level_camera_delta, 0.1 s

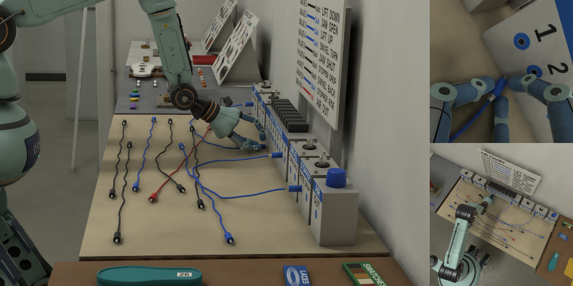R 129 545 1906, 81 56 15, 43 -41 -80, 19, tips 0 -17 146, 15 9 146, -15 9 146. Base. Camera 1344, 1 28 96, 100 -2 0

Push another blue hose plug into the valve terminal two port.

R500501500500500500490t500504498i496497498m504497498 B500500500
